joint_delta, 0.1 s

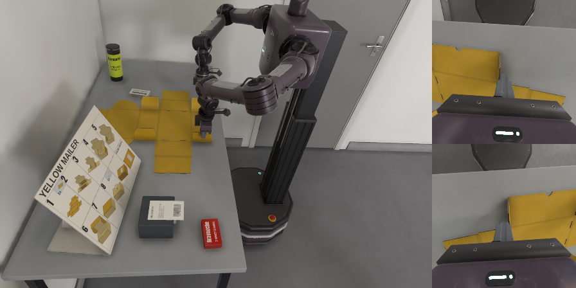R joints 73 53 -96 114 -66 -12 147, 386 -150 67, 0 19 -98, 0 98 19, 0. L joints 85 53 -111 115 -58 -8 149, 387 159 67, 0 -19 -98, 0 98 -19, 0. Torso joints 776. Base. Camera 498 1140 855, -13 -75 -64, -99 8 11

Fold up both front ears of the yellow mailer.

R495468490489544509510501 L477475512494538502510501 B500500500
